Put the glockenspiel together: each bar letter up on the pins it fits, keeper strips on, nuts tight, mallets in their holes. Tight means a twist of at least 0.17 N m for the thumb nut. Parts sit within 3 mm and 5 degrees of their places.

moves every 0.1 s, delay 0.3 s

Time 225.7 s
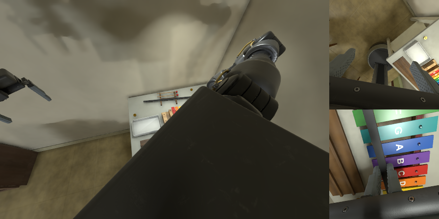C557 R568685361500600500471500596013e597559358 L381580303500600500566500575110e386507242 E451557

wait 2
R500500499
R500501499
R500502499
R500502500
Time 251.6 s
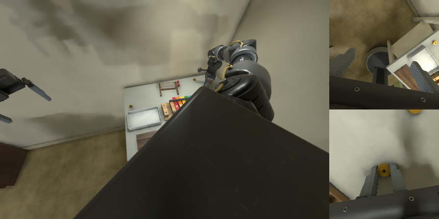C557 R585670418500600500518500598024e584568365 L381580303500600500566500575110e386507242 E451557

hold
R500499500500500500495
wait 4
R500498499
hold
R500497500
R500497500
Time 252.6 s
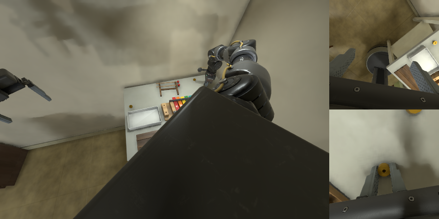C557 R585670418500600500518500598023e584568365 L381580303500600500566500575110e386507242 E451557

R500496500
R500496499
R500495499
R500494499
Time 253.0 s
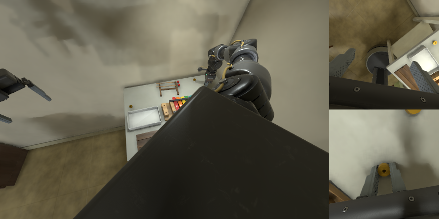C557 R585669418500600500518500598023e584567365 L381580303500600500566500575110e386507242 E451557

R500494499
R500493499
R500491500
R500487500
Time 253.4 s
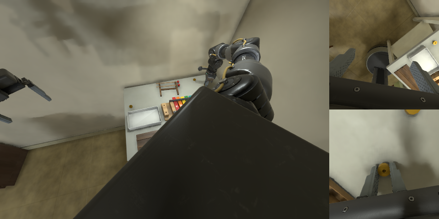C557 R585667418500600500518500598023e586566365 L381580303500600500566500575110e386507242 E451557

R501484498
R505484494500497500500
R511486490500493500500
R516488486500489500500
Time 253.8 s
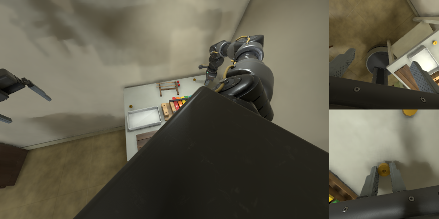C557 R585662418500600500518500598023e587563364 L381580303500600500566500575110e386507242 E451557

R520488482500487500500
R522488479499485500500
R523487477499483500500
R524487477500483501500
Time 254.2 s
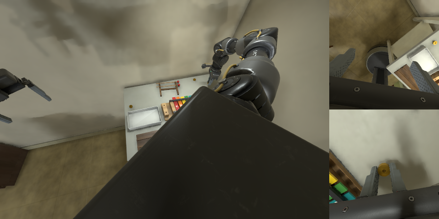C557 R590657414500600500507500600023e593556362 L381580303500600500566500575110e386507242 E451557

R525487477500483501500
R526488476500485500500
R525489476500487500500
R523493476500490500500
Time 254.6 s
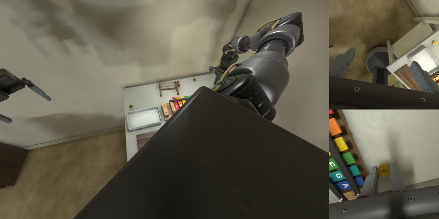C557 R600652405500600500483500599023e601545356 L381580303500600500566500575110e386507242 E451557

R521496478500492500500
R518498481500495500500
R515498484499496500500
R512499487500497500500
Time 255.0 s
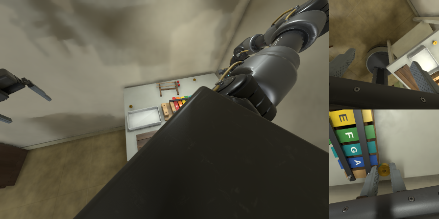C557 R610649395500600500466500594023e605534351 L381580303500600500566500575110e386507242 E451557

R508501490500498500500
R505502494
R502503498
R501504500
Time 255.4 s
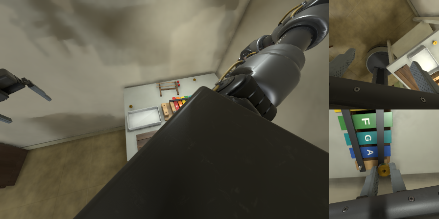C557 R616648389500600500461500592023e607530348 L381580303500600500566500575110e386507242 E451557

R500503500
R500502500
R500502499
R500502499
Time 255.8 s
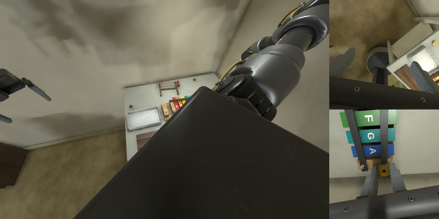C557 R617650388500600500461500592023e607530348 L381580303500600500566500575110e386507242 E451557

hold
hold
R500501500
hold
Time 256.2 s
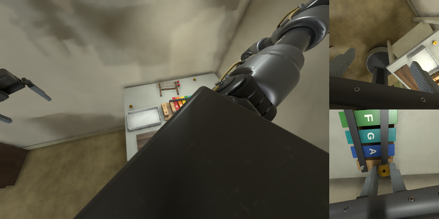C557 R617651388500600500461500592023e607531348 L381580303500600500566500575110e386507242 E451557

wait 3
R501500500
R501501500
R501502500
R500501500
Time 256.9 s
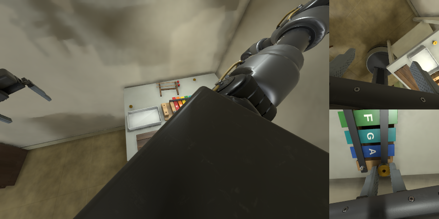C557 R617651388500600500461500592023e607531348 L381580303500600500566500575110e386507242 E451557

hold
hold
hold
R500500500
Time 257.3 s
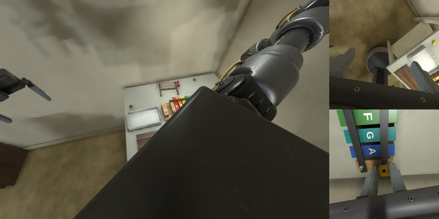C557 R617652388500600500461500592023e607532348 L381580303500600500566500575110e386507242 E451557

hold
R500501500
R500501500
R500502500
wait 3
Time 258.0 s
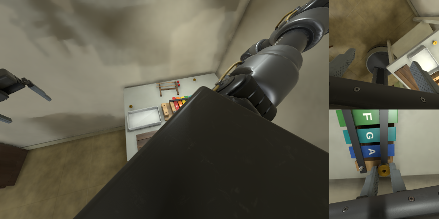C557 R617652388500600500461500592023e607532349 L381580303500600500566500575110e386507242 E451557

hold
R500501500
hold
R499502500
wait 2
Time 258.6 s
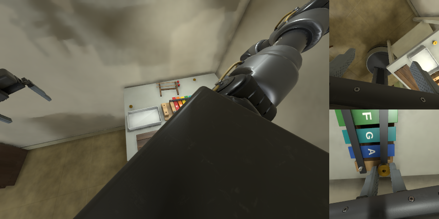C557 R617653388500600500461500592023e607533349 L381580303500600500566500575110e386507242 E451557

R499502499500522500500e504504496 L500500500
R499502499500545500500e506505494
R499501499500557500500e507506494
R499501499500559501500
R498501499500559501500
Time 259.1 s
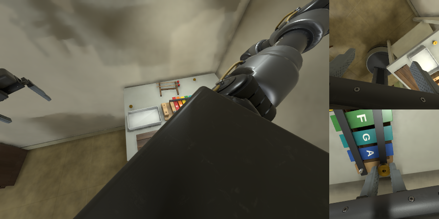C557 R617652388501600500480500598023e607533349 L381580303500600500566500575110e386507242 E451557

R498501500500558500500
R499501500500558500500
R499501500500558500500
R499501500500558500500e506508494
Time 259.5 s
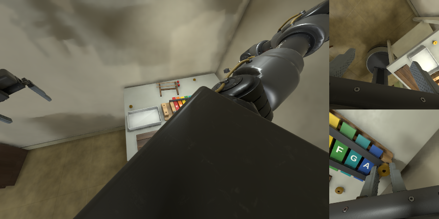C557 R617653388500600500550500587023e609535346 L381580303500600500566500575110e386507242 E451557

R499501500500559500500
R499501500501558500500
R499501500501554500500
R499501500500536500500
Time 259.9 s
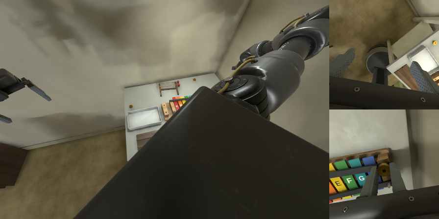C557 R617652388500600500599500512023e611537345 L381580303500600500566500575110e386507242 E451557

hold
hold
R499501499500500500500
R499501499500500500504
